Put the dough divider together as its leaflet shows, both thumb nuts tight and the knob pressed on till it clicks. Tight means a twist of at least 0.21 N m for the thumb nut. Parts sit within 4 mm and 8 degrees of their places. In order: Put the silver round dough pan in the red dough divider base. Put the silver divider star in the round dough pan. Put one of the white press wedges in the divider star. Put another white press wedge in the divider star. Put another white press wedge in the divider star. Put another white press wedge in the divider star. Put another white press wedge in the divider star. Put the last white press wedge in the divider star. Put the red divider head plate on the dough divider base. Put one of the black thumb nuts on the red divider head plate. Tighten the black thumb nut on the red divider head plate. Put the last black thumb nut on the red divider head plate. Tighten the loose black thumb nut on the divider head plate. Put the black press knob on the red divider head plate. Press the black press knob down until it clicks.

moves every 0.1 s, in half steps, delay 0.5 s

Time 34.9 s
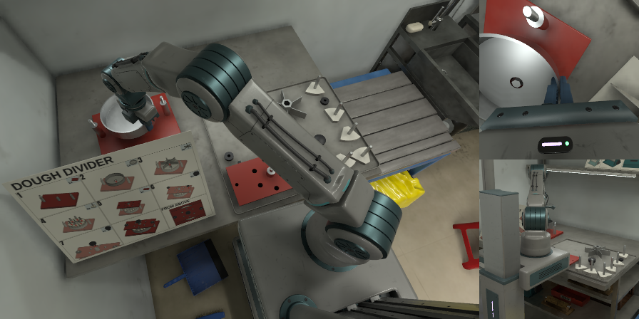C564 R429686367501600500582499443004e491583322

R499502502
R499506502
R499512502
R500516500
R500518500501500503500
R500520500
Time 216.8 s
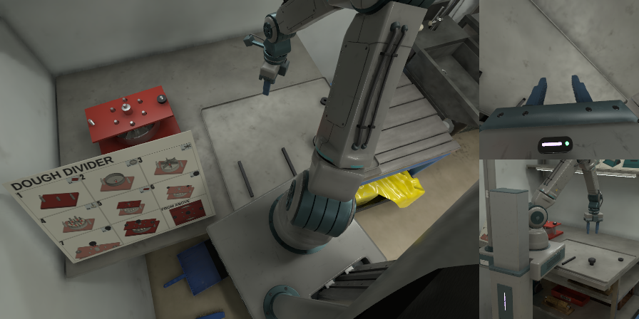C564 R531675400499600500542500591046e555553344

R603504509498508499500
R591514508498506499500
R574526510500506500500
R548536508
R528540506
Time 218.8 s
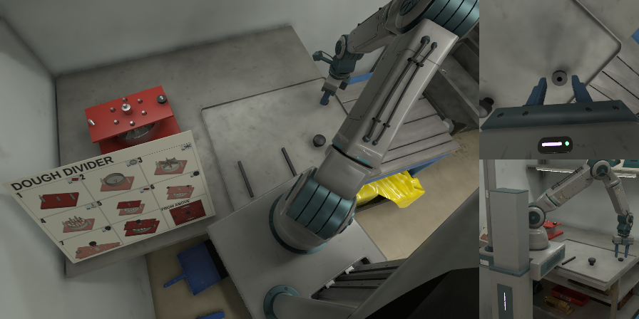C564 R585697407500600500553500585046e582570351

R500510500
R500512500
R502512501
R502512501
R502512501
R501510498
R501506498
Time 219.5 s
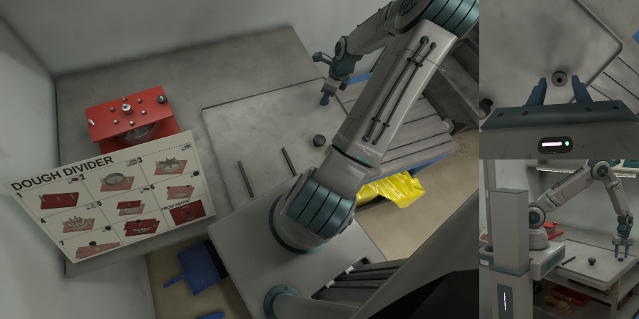C564 R585698407500600500553500585046e583571352

hold
hold
R498500499500500500460
R498500499500500500460
R500500500500500500469
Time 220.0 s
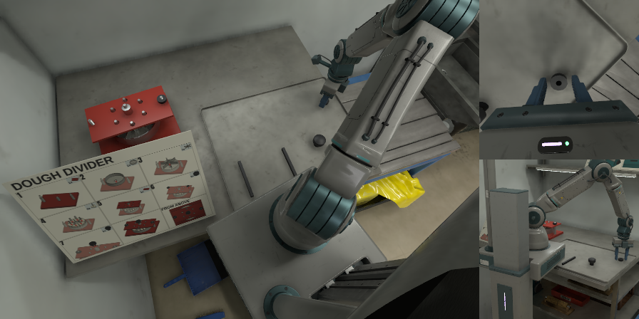C564 R585701407499600500553500585046e583572353

hold
hold
hold
hold
hold
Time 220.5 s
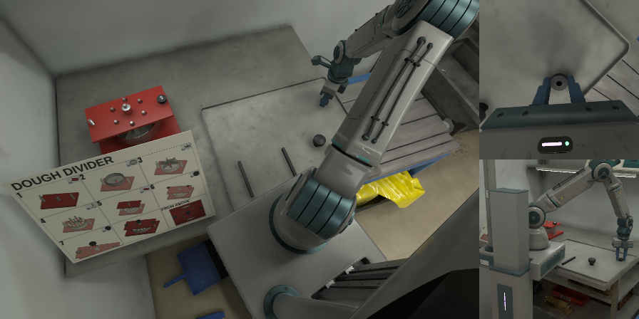C564 R585701407499600500553500585031e583572353

R498480499
R497458498
R493432500
R489418502
R476412502500496500500e485452459
R460420498500490500500
R430440491500482500500
R400462488500476500500
R383478483500472500500
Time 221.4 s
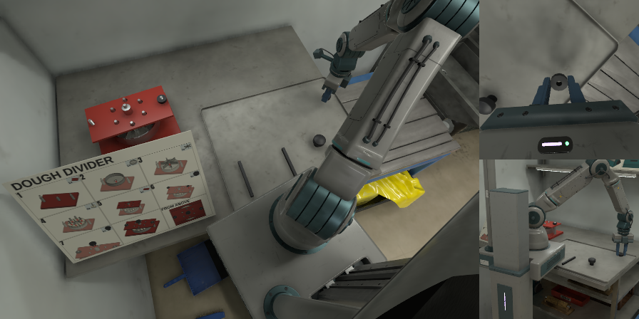C564 R584692407500600501553500585031e582568349

R383484480500472500500
R385484480499472502500
R387482481499472502500
R390484481500470500500
R389488478500470500500
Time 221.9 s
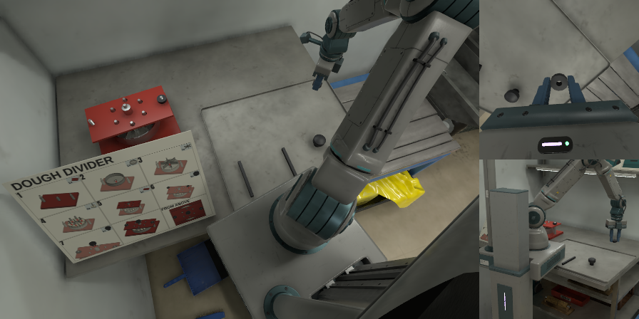C564 R567676405500600501541499591031e574557342

R389486475500472500500
R388484477500472500500
R390482481500470500500e465500507
R390482484499470502500
R390482488499472502500
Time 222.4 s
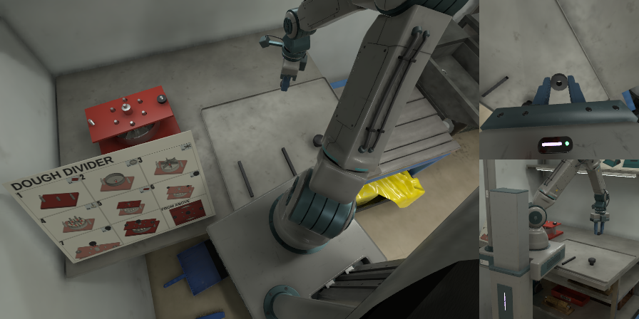C564 R539672400500600501517499599031e562552341

R387482488500472500500
R385486484500472500500
R385488480500472500500
R388486480500472500500
R387484481500470500500
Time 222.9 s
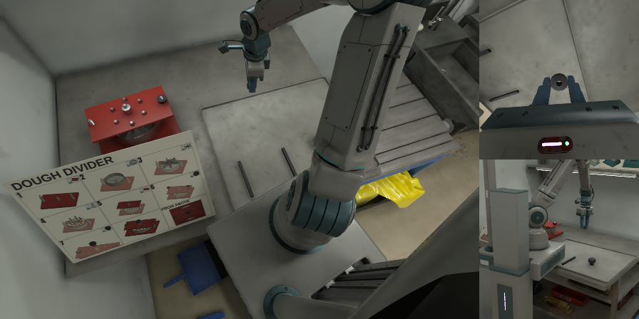C564 R508667395499600500489500599031e549551343

R386484483500470503500
R384486482500472503500
R385486480500472500500
R388488477500468500500
R389490475500466500500e440536520
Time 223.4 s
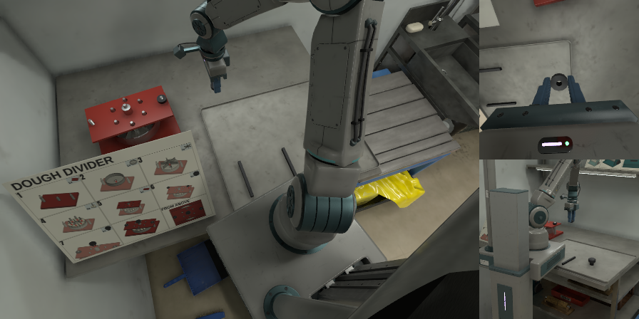C564 R479663391500600500464500593031e536555348

R393492473502464501500
R397498474502462501500
R400502474502460501500
R404502472500460500500
R405500470500462500500
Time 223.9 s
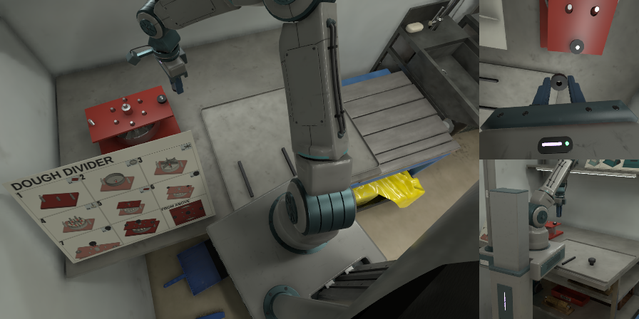C564 R450660386500600500440500580031e521562353

R407500468500462500500
R407500468502460501500
R408504469502460501500
R408506467499460502500
R408506469500460500500
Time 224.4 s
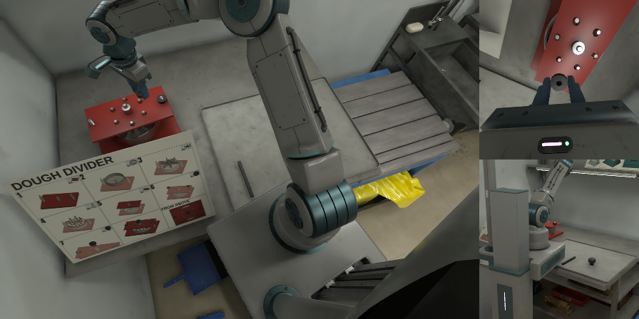C564 R427660380500600500419500558031e507570355

R410506471500462500500
R419512472502466501500
R431522476502472501500
R458528486502482501500
R481530496
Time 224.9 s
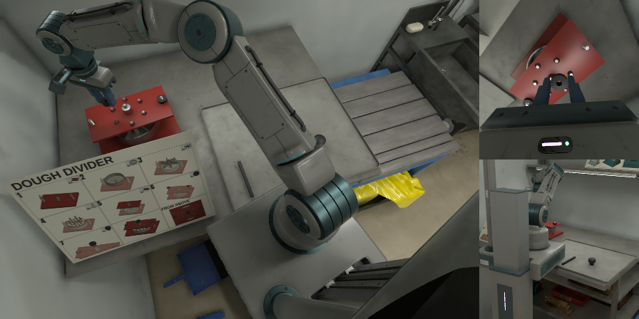C564 R401661372500600499403500523031e484586351

R497526500
R500520500
R500514500
R502510501
hold
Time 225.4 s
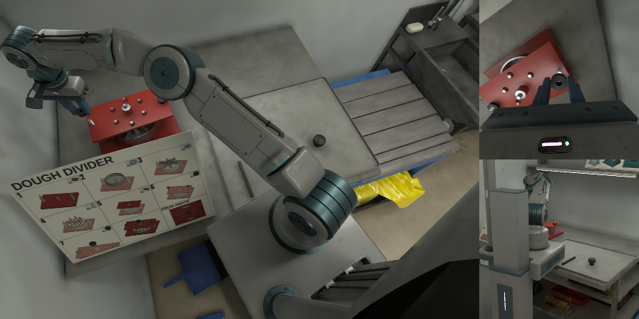C564 R386666367500600500400500503031e471599343

hold
hold
R500500500
R500502500
R500506500
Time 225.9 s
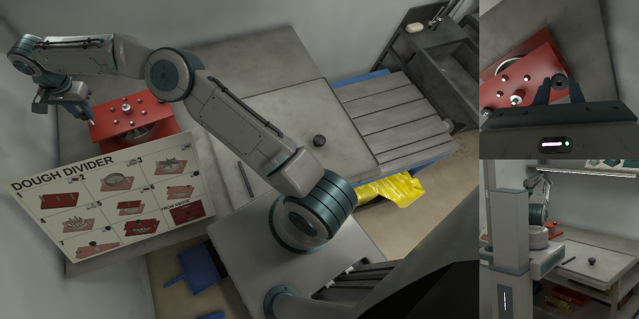C564 R386670367500600500400500503031e470600344

R502508501
R502508501
R502508501
R501508498
R500506497
R500504500
hold
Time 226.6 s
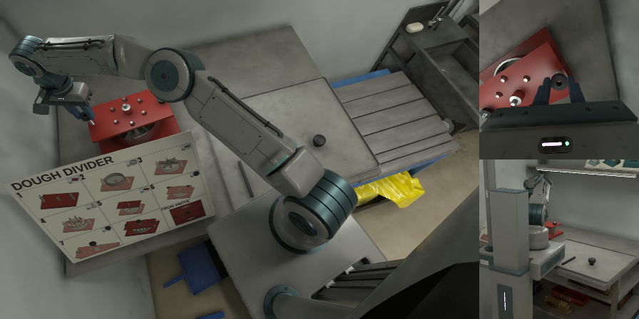C564 R386671368500600500400500503031e471601344

hold
hold
hold
hold
R500500500
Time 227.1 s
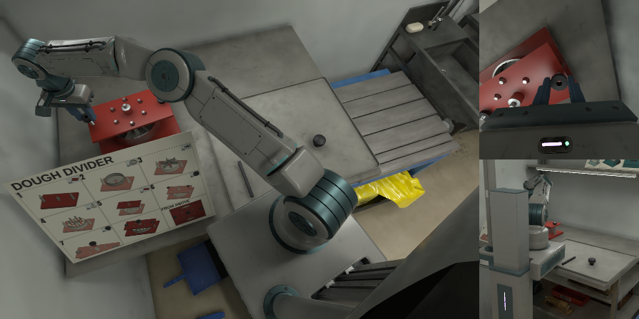C564 R386673367500600500400500503031e470601344

R500502500
Re501508506
R503502500
R502504501
hold
R498504499
R500504500
R502506501
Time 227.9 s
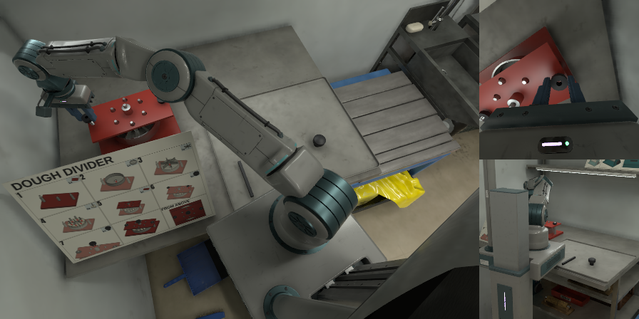C564 R387673367500600500400500503031e471602345

R502508501
R500508500
R498508499
R500508500
R500508500
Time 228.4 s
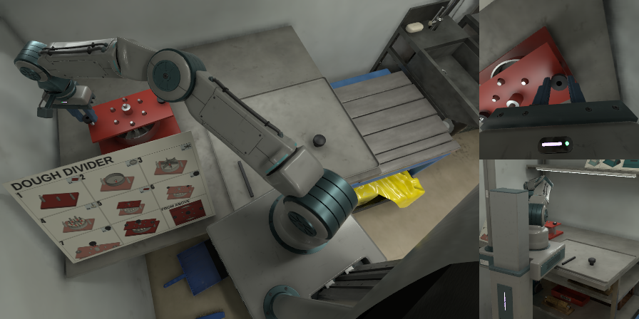C564 R387675367499600500400499503031e471603345

R502508501
R500508500
R500506500
R500504500
R500504500
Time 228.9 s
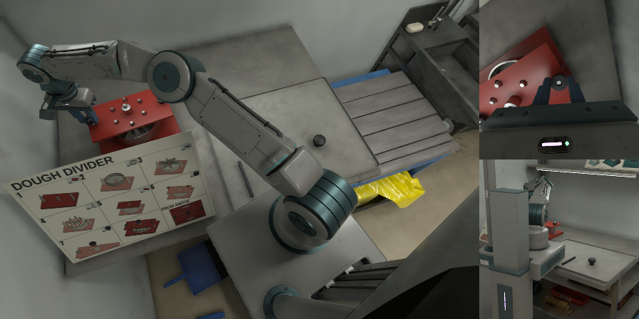C564 R386677368500600500400500503031e471604346

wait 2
R500506500500538500500
R500506500500576500500
R500506500500598500500
R500506500500600500500
R500506500500602500500
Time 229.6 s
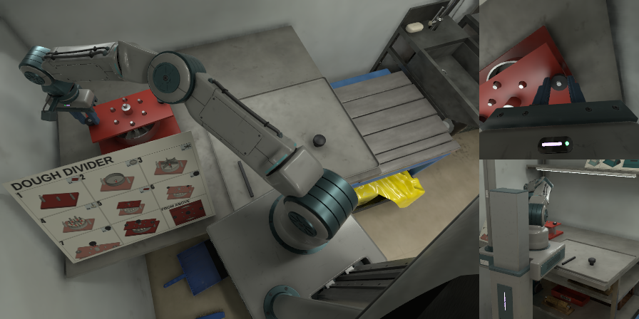C564 R387678367500600500400500503031e470604346

R500506500500602500500
R502504501500602500500
R502504501499600502500e498494499
R502506501500600500500
R502506501500600500500
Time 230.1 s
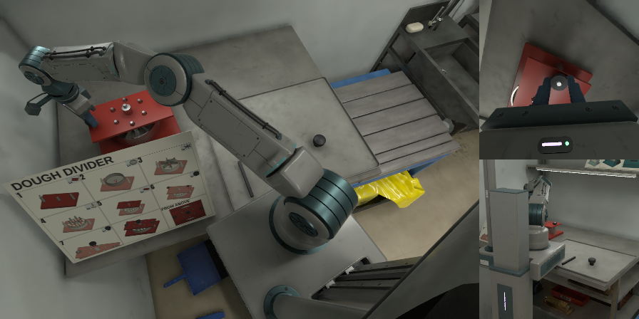C564 R387678367500600500424500565031e469603344

R500506500500602500500
R500504500500602500500
R500504500500602500500
R500504500500600500500
R500502500500600500500e495500496
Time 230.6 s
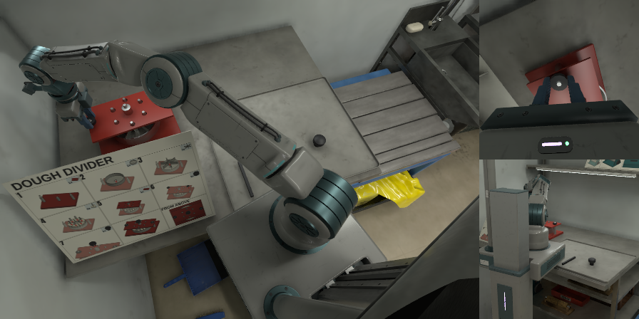C564 R387678367499600500510500599031e468601341

R500502500500602500500
R500502500500602500500
R500502500500600500500
R500502500500600500500
R500502500500600500500
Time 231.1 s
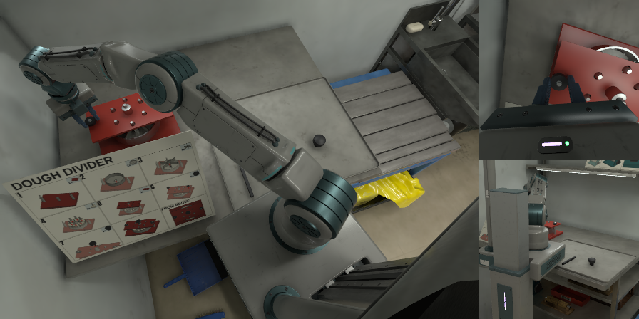C564 R386678366500600501583500556031e467599339

R500502500500600500500
R500502500500600500500
R500502500500600500500
R500502500500598500500
R500502500500598500500
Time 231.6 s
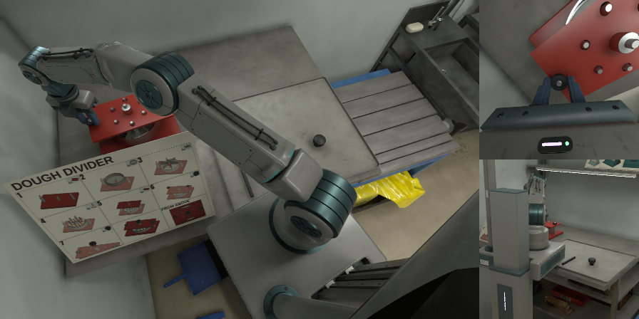C564 R386678367501600501596500471031e466598336

R500504500500600500500
R500504500500600500500
R500502500500594500500
R500502500500560500500
R500502500500524500500
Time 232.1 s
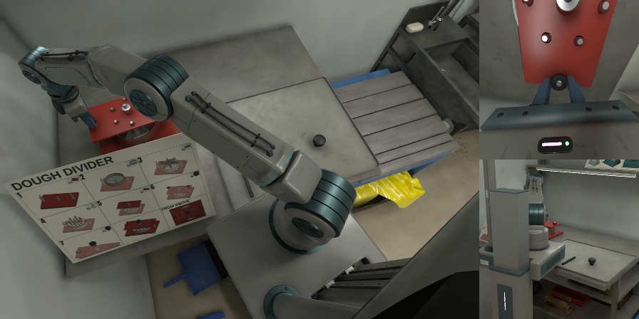C564 R385678367501600500540500408031e464597332

hold
hold
R502502501500500500515
hold
hold
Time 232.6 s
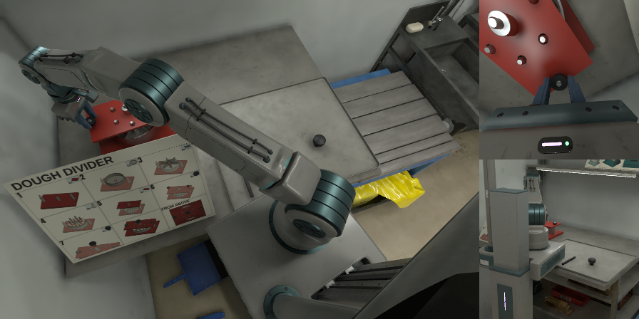C564 R386678367500600500479500402031e463597330

R500496503500492500500
R500498500500456500500
R500500500500418500500e510502517
R501500498500396500500
R502498501500392500500
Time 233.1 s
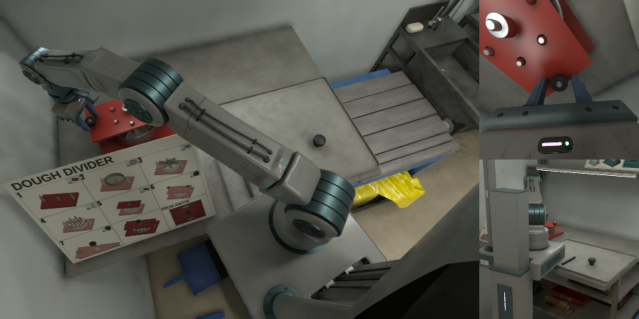C564 R386679367501600499478500402046e463597330

R500498500500390500500
R498500499500390500500
R500500500500392500500
R500500500500392500500
R501500498500392500500
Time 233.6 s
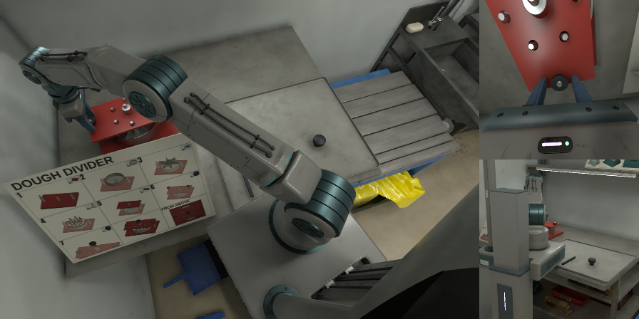C564 R386678367501600500534500406046e464597332

R500500500500392500500
R500500500498392499500
R500500500498390499500
R500500500500390500500e509510519
R500498500500392500500
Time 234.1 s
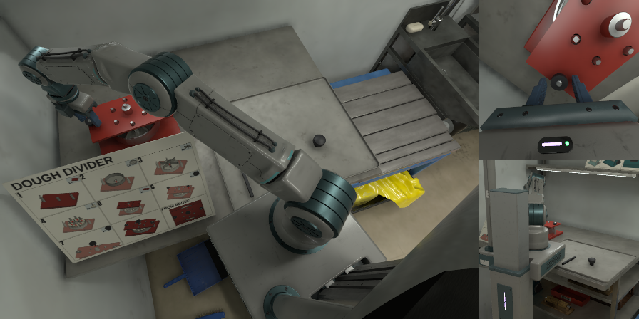C564 R386678367500600501597500474046e465597335

R500498500500392500500
R500500500500392500500
R500500500500390500500
R502500501500392500500
R502500501500392500500
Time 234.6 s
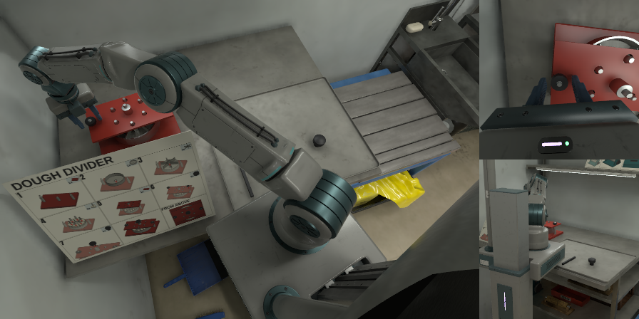C564 R386678366500600501577500564046e467599338

R501500498500392500500
R501500498500390500500
R500500500500390500500
R500502500500392500500e507514515
R500500500500392500500
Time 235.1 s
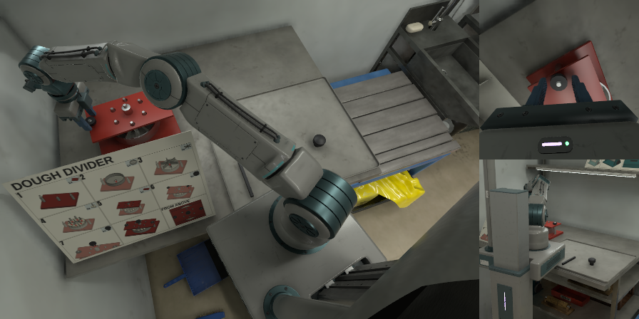C564 R387678367500600500483500599046e469601342

R502500501500392500500
R502500501500398500500
R500502500500434500500
R500500500500472500500
hold
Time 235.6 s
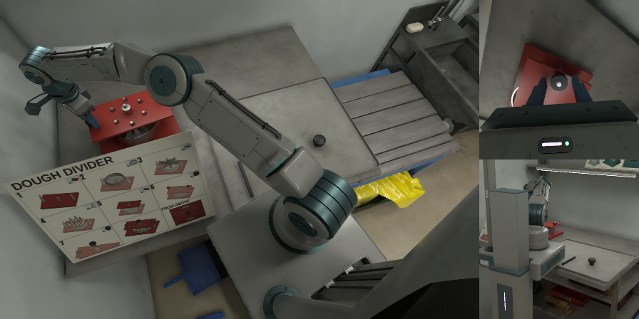C564 R387678367500600500410500543046e470604345

R500498500500500500497
R501500498500502500497
R501500498500502500460
R500500500500500500460
R502498501500500500490
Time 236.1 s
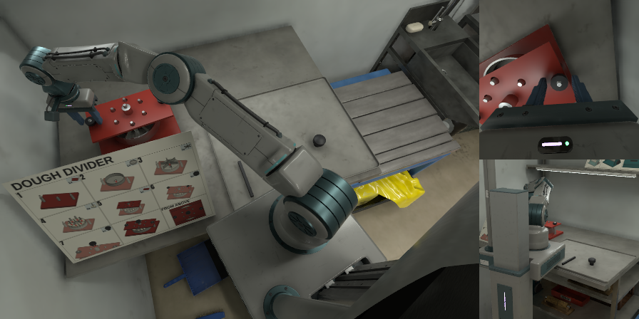C564 R387678368500600499400500495046e470605346

R502498501500500500490
R502498501500500500490
hold
hold
hold
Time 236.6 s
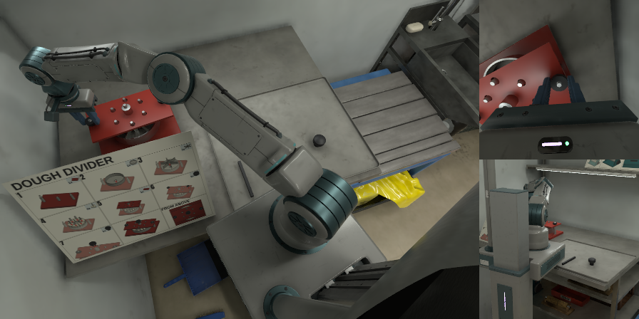C564 R386678367500600499400500495031e470605345

hold
R500498500500542500500
R500498500500584500500
R500498500500606500500
R500498500500608500500
R500498500500608500500e500492493
R503498500500608500500
R503498500500608500500
R503498500500608500500
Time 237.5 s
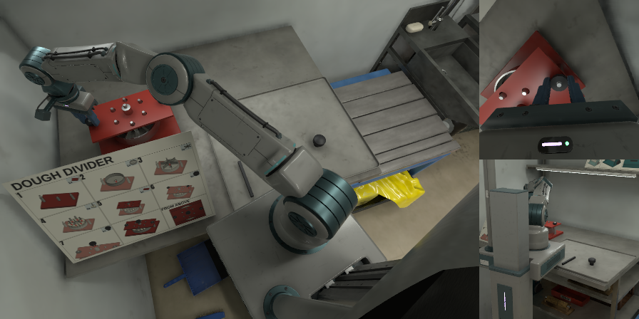C564 R387678367500600499405500532031e470604345

R503498500500608500500
R500498500501608498500
R500498500501608498500e497498490
R500498500500608500500
R501498498500608500500
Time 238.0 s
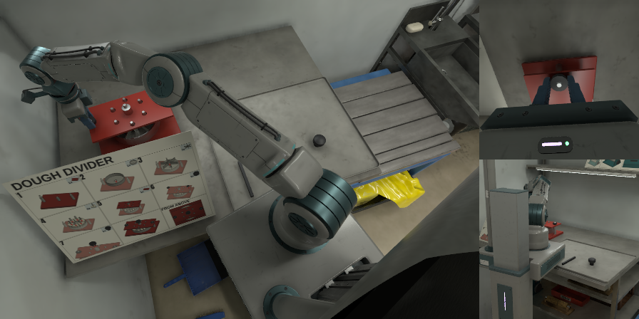C564 R387678367499600500470500595031e469602343

R501498498500608500500
R501498498500608500500
R501498498500608500500
R501498498500608500500
R501498498500606500500
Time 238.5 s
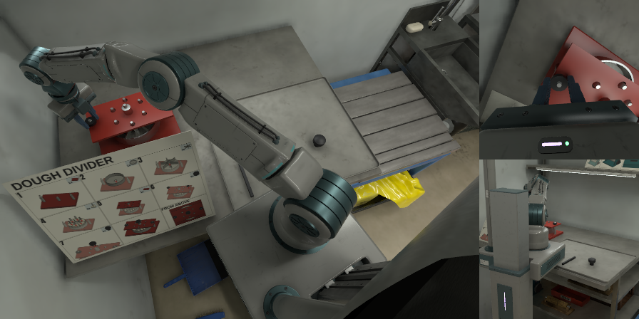C564 R386678366500600500560500580031e468600340

R501498498500606500500
R500498500500608500500
R500498500500608500500
R500498500500608500500e496498492
R500498500500608500500
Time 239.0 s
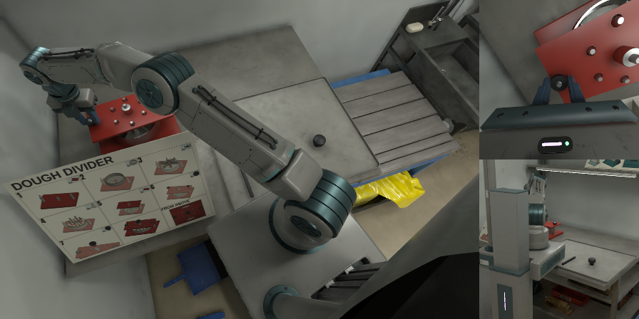C564 R386679367500600500600500498031e466598337

R500498500500608500500
R500498500500608500500
R500498500500600500500
R500498500500566500500
hold
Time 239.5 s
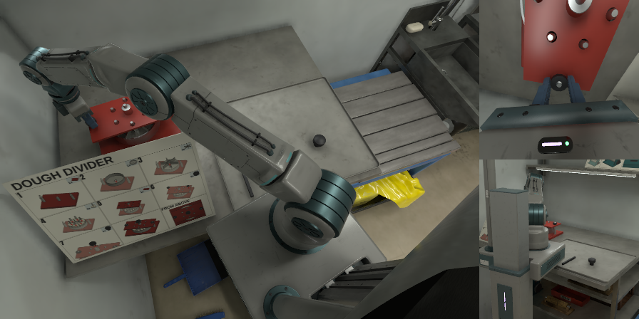C564 R386679367501600500549500413031e464597333

hold
R500496500500500500500
hold
hold
R500496500500500500515
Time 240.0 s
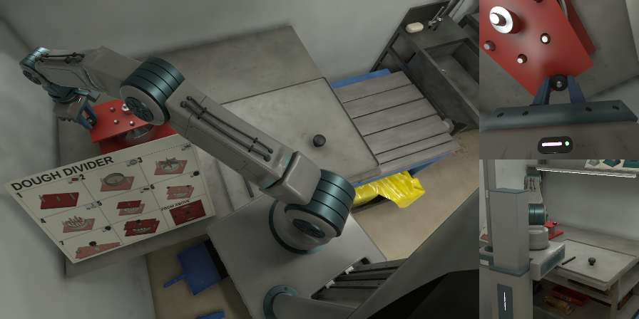C564 R386679367501600500484500401031e463597330

hold
hold
R501502498500500500500
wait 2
R502500501500478500500
R502500501500436500500
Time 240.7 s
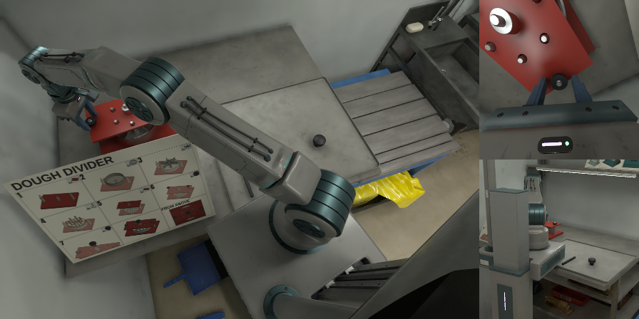C564 R386678367500600500484500401046e463597330

R500500500500404500500
R500500500500392500500
R500500500500392500500
R500500500500392500500
R501500498500392500500e510504520
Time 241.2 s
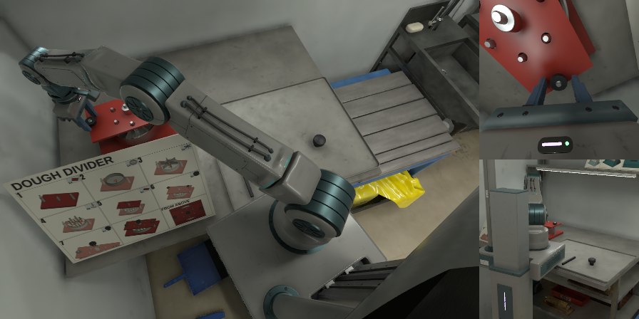C564 R386678367501600500494500400046e463596330

R503502500500392500500
R502500501500390500500
R500500500500390500500
R500500500498392499500
R502500501498392499500
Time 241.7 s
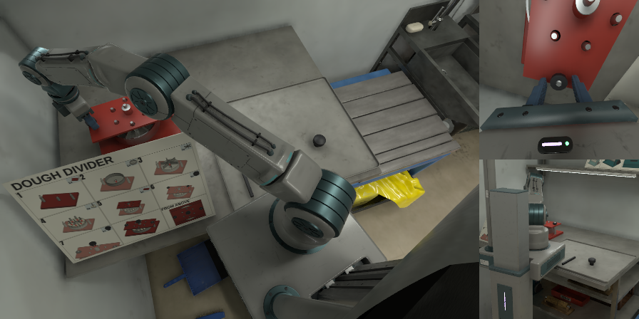C564 R385678366500600501583500444046e465597334

R502500501500392500500
R500498500502390501500
R500498500500392500500
R499500502500392500500
R498500499500392500500e505514516
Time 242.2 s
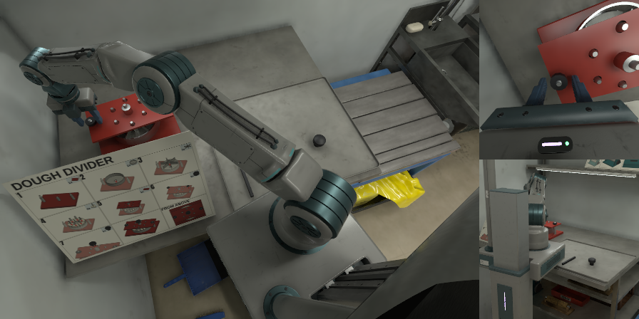C564 R386679366500600500597500526046e467598337

R498500499500390500500
R500498500500392500500
R500498500500392500500
R501498498500392500500
R502500501500390500500
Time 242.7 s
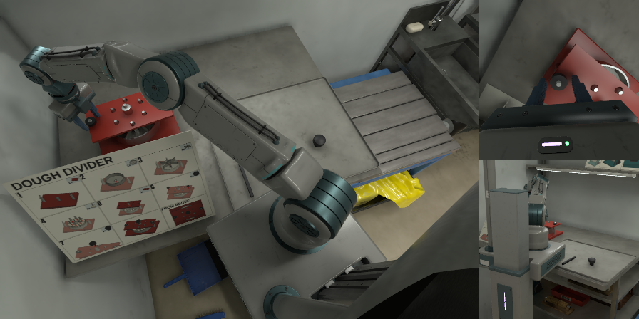C564 R386678366499600500525500597046e468600341

R502502501500390500500
R502502501500392500500
R500500500500392500500
R500500500502392501500
R500500500502414501500e507510515
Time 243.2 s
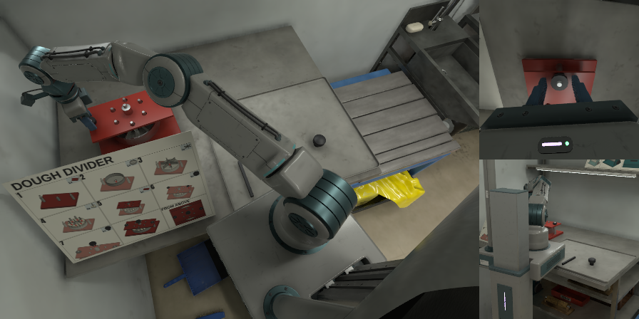C564 R387678367499600500443500582046e469602343

R500500500500454500500
hold
R500500500
hold
hold
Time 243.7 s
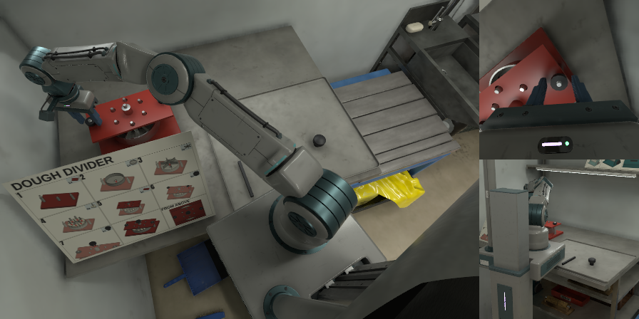C564 R387678367500600500400500496046e471604346

hold
R500500500500500500460
R500500500500500500460
R500500500500500500460
hold
hold
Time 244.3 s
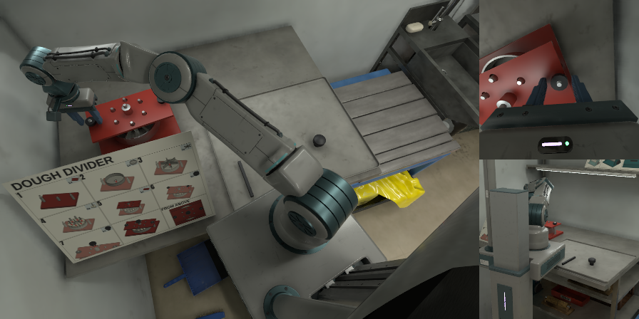C564 R387678368500600500400500490046e471605346

hold
R501500498500542500500
R501500498500586500500
R501498498500608500500
R501498498500608500500
R501500498500608500500
R501500498500608500500
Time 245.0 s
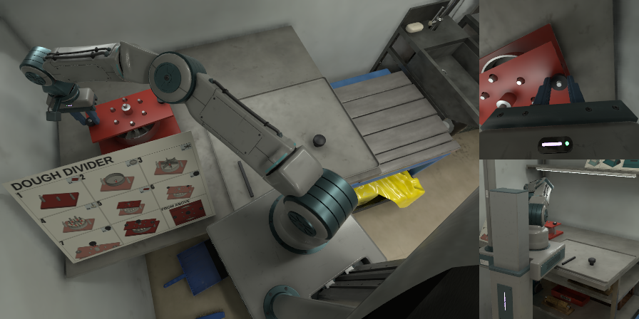C564 R386678368500600500400500492029e471605346

R501500498500610500500
R500500500500610500500
R500500500500610500500
R500500500500608500500
R500500500500608500500e498496493
